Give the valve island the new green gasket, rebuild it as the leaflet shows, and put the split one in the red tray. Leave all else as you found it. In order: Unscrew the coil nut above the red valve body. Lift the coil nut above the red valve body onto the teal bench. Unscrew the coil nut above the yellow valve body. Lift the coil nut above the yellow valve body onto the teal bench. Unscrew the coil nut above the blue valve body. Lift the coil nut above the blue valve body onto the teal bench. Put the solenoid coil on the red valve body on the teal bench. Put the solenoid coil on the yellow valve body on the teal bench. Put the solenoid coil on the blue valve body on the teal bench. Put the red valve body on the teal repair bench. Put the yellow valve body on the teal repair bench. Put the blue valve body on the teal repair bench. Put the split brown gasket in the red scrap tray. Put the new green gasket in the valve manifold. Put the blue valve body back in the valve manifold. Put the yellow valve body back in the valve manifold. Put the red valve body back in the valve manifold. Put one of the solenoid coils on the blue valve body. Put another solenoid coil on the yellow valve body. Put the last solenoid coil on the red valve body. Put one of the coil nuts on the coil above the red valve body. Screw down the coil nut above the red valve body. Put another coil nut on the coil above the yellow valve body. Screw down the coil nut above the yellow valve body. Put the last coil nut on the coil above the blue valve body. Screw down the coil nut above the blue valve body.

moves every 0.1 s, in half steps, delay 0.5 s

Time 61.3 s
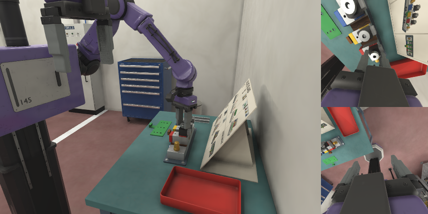C520 R464515345501600501452501412094e384473322 L521588428500600500552500415034e463476450

L500500500500636500500
L499500502500636500500e523524566
L500500500500636500500
L500500500500636500500
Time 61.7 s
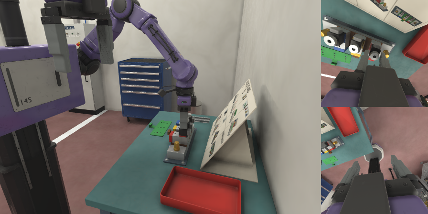C520 R464515345501600501452501412094e384473322 L521588429500600500476500403034e468477460

L500498500500636500500
L500498500500634500500
L500500500500634500500
L500500500498636499500e516542553
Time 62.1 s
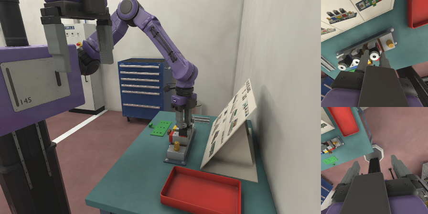C520 R464515345501600501452501412094e384473322 L521588429500600500414500448034e471480470

L500500500498636499500
L500498500498636499500
L500500500500636500500
L501500498500636500500e513544535
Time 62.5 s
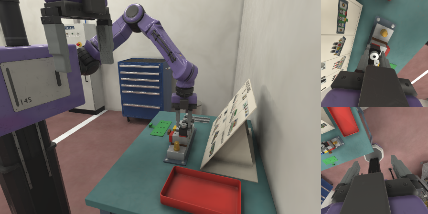C520 R464515345501600501452501412094e384473322 L521588429499600500406499533034e476486481

L501500498500636500500
L500498500500636500500
L500498500500636500500
L499498502500628500500
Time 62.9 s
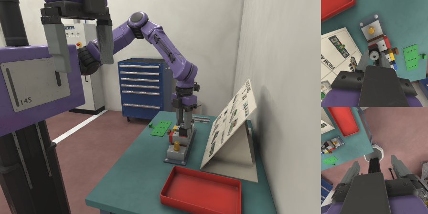C520 R464515345501600501452501412094e384473322 L521588429499600500448500586034e478492487

L500500500498592499500
L500500500498550499500
hold
hold
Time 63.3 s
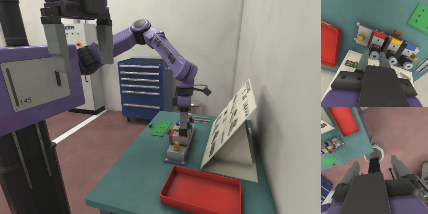C520 R464515345501600501452501412094e384473322 L522588429500600501533499594034e480500493

hold
hold
hold
hold
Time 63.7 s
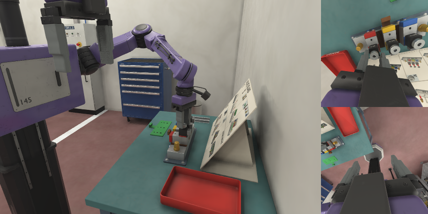C520 R464515345501600501452501412094e384473322 L522588429500600500574500568034e480502495

L500500500
hold
hold
L500500500500500500493
hold
L500500500500500500493
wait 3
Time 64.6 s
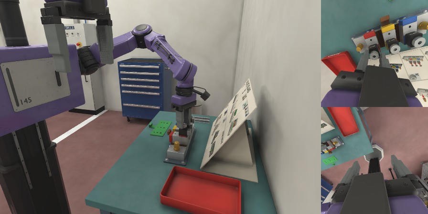C520 R464515345501600501452501412094e384473322 L522588429500600500575500566034e480502495

L500500500500500500493
L500500500500500500504
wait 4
L500496500500484500500
L500494500500466500500e498494499
L500492500500432500500
L500492500500402500500
L500492500500380500500
L500492500500372500500e492466477
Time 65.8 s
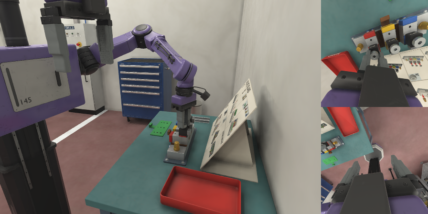C520 R464515345501600501452501412094e384473322 L522588429500600500575500566025e480502495

L500494500500370500500
L500494500500370500500
L500494500500370500500
L500494500500370500500e487460465
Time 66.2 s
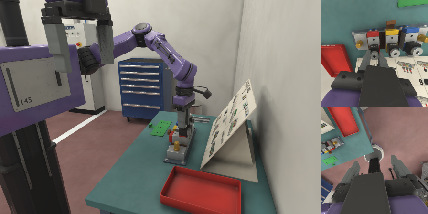C520 R464515345501600501452501412094e384473322 L522588429500600500542500591025e479499493

L500494500502370501500
L500494500502370501500
L500494500500370500500
L500494500501370498500e483462453
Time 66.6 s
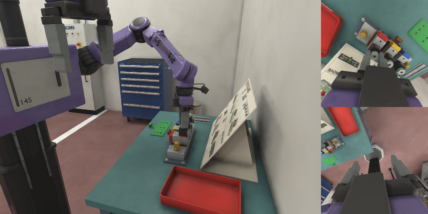C520 R464515345501600501452501412094e384473322 L521588429500600500470500595025e478493489

L500494500503370499500
L500494500502370501500
L500494500500370500500
L500494500500376500500
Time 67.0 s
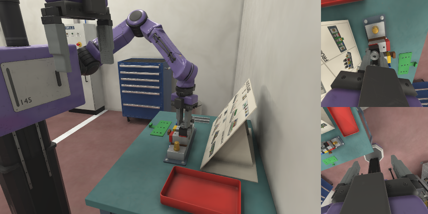C520 R464514345501600501452501412094e384473322 L521588429499600500418500557025e476488484

L500494500500410500500
hold
hold
hold
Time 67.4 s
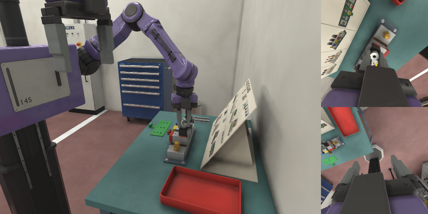C520 R464515345501600501452501412094e384473322 L521588429499600500401499486025e473482476

hold
hold
L500496500500458500500
L500496500500414500500
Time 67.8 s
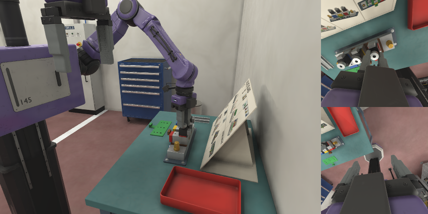C520 R464515345501600501452501412094e384473322 L521588429500600499424499435025e471479468

L500496500500380500500e480484450
L500496500502368501500
L500496500502366501500
L500496500500364500500
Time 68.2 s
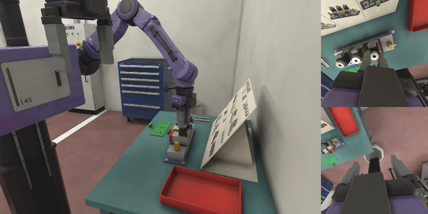C520 R464515345501600501452501412094e384473322 L521588429500600499426499433025e470478468

L500496500501364498500
L500496500501364498500
L500496500503364499500
L502496501503364499500
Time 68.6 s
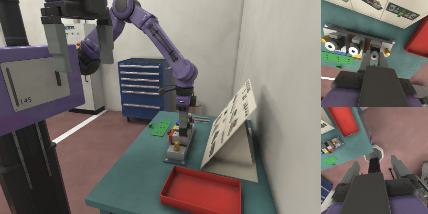C520 R464515345501600501452501412094e384473322 L521588429500600499492499400025e467476458

L500496500503364499500
L500496500500364500500
L500500500500364500500
L499502502500364500500
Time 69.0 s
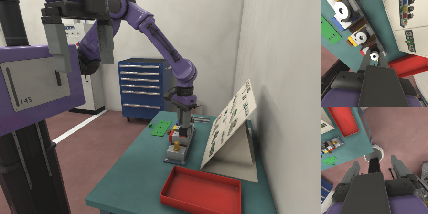C520 R464515345501600501452501412094e384473322 L521588428500600499557499418025e464475451

L500500500500364500500
L500500500500372500500
L498498499500408500500
L500500500500450500500
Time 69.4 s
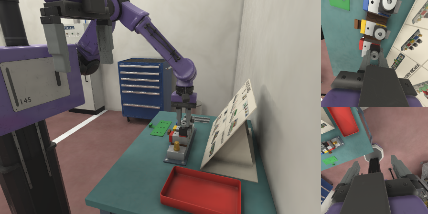C520 R464515345501600501452501412094e384473322 L521587428500600500600500492025e459477439

hold
hold
hold
hold
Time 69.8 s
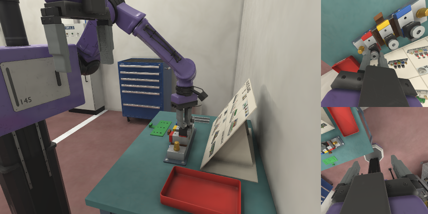C520 R464515345501600501452501412094e384473322 L522587429500600500580500560025e456480432

L498488499
L497476498500502500500
L492462493500514500500
L483458486500530500500e479470521
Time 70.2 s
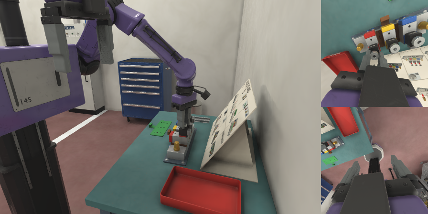C520 R464515345501600501452501412094e384473322 L522587429500600500575500566025e456480432

L470466472500552500500e477464528
L456480459500572500500
L450494451500584500500
L447504447500590500500
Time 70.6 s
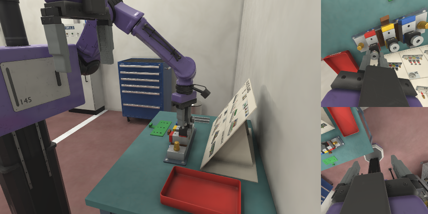C520 R464515345501600501452501412094e384473322 L521584428500600500576500565025e454478432

L445510446500592500500
L446512445500592500500
L446512445500590500500
L446512445500590500500
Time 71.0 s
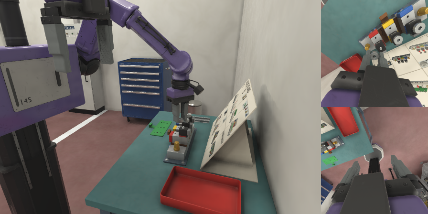C520 R464514345501600501452501412094e384473322 L515580423500600500594500534025e450473436

L446512445499590502500
L446514445499592502500
L446514445499592502500
L447516447500590500500
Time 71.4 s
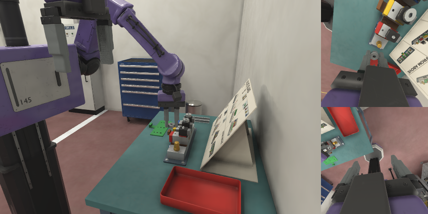C520 R464515345501600501452501412094e384473322 L507582415501600500599499488025e448471436

L449518448500590500500
L450522451500590500500
L451530452500592500500e522514498
L456540455500592500500
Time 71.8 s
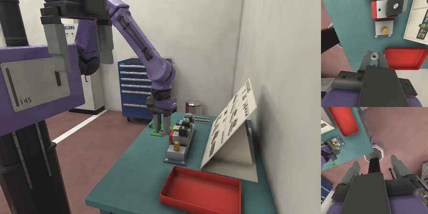C520 R464515345501600501452501412094e384473322 L497584404500600500576500434025e447470437

L462552461500590500500
L468560466499588502500
L477566476499574502500
L485570485500556500500
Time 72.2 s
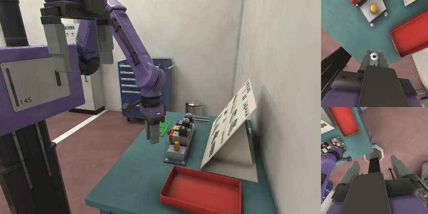C520 R464514345501600501452501412094e384473322 L489587397501600500539500408025e447471437

L492570493498532499500
L497566498498516499500
L497558501
L497550501
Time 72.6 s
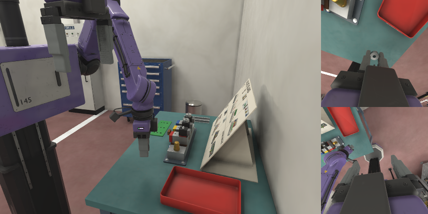C520 R464514345501600501452501412094e384473322 L483596391500600500488500401025e452475435

L497542501
L498536499
L500530500
L500522500
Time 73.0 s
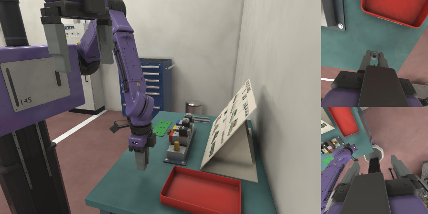C520 R464515345501600501452501412094e384473322 L481607389500600500468500405025e457482431

L500512500
hold
hold
hold
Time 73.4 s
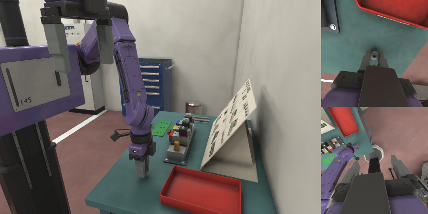C520 R464515345501600501452501412094e384473322 L481615389500600500468500405025e459487427

L500502500
L500500500500500500514
L500500500500500500513
hold
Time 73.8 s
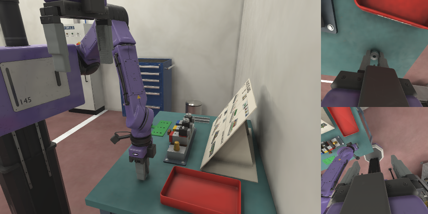C520 R464514345501600501452501412094e384473322 L481616389500600499468500405025e460489426

hold
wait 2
L500488500
L500474500500502500500
L500456500500512500500
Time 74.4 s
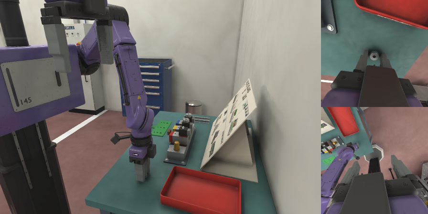C520 R464515345501600501452501412094e384473322 L481616389500600499468500405038e459489426

L500440500500526500500
L499426502500554500500
L499416502500580500500
L502412508502598501500
L508412511502606501500
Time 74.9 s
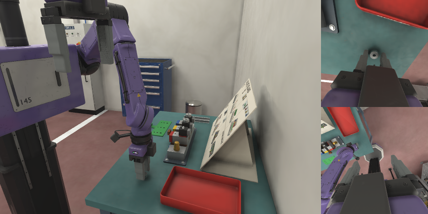C520 R464515345501600501452501412094e384473322 L481614389500600499467500405038e459488427

L515416518502608501500e530476593
L525420525500608500500
L534430537500608500500
L543440550500608500500
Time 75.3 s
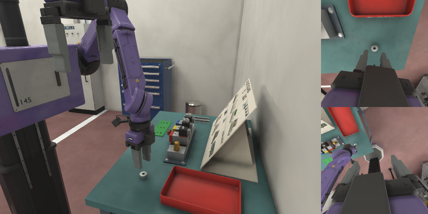C520 R464515345501600501452501412094e384473322 L481602390500600499439499421038e458481434

L549454560500608500500
L553466564500608500500
L556480568503608499500e540540600
L556490568503608499500
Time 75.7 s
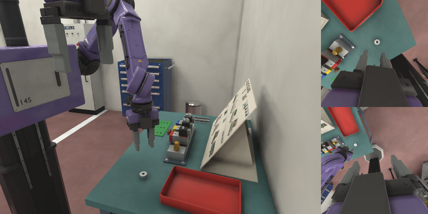C520 R464515345501600501452501412094e384473322 L484587393500600499404500471038e463476448

L558494569501608498500
L558496569500608500500
L555496570500608500500
L555496570500608500500
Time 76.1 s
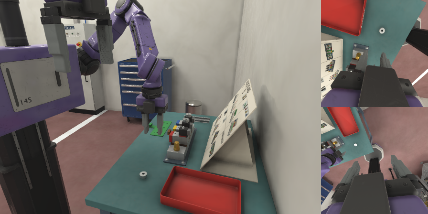C520 R464514345501600501452501412094e384473322 L492580403499600499405500533038e469477466

L556496573501608498500e510556577
L557496573501608498500
L557494573501608498500
L556494573500608500500
